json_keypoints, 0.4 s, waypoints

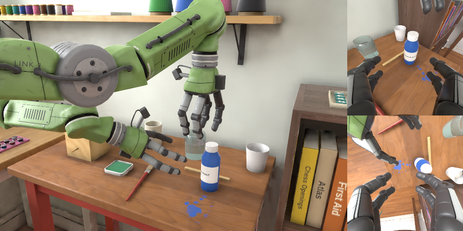R 533 -10 210, -2 -1 -100, 84 54 -2, 52, tips 18 -37 147, 18 32 147, -18 32 147, -18 -32 147. L 480 60 111, 88 -2 -48, -2 -100 1, 104, tips 18 60 146, 18 -60 147, -18 -60 147, -18 60 147. Camera 263 -590 463, 30 89 -33, 95 -32 1
{"right": {"points": [534.7, -8.7, 330.1, 502.3, -29.7, 210.9, 563.3, 9.3, 209.5], "thumb": [18.4, -36.6, 146.8], "index": [18.4, 31.8, 146.9], "middle": [-18.4, 31.8, 146.9], "ring": [-18.4, -31.8, 146.9]}, "left": {"points": [374.2, 62.8, 168.1, 478.2, -2.2, 111.5, 481.2, 122.2, 110.7], "thumb": [18.4, 60.3, 146.4], "index": [18.4, -60.1, 146.9], "middle": [-18.4, -60.1, 146.9], "ring": [-18.4, 60.1, 146.9]}}

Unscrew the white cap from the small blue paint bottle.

{"right": {"points": [584.0, 32.0, 298.6, 552.2, 23.9, 178.8, 614.5, 39.2, 178.4], "thumb": [18.4, -30.2, 146.8], "index": [18.4, 30.0, 146.3], "middle": [-18.4, 30.0, 146.3], "ring": [-18.4, -30.0, 146.3]}, "left": {"points": [404.3, 41.5, 83.1, 519.3, -27.6, 66.1, 526.4, 97.1, 66.0], "thumb": [18.4, 60.8, 147.2], "index": [18.4, -60.5, 146.9], "middle": [-18.4, -60.5, 146.9], "ring": [-18.4, 60.4, 146.9]}}
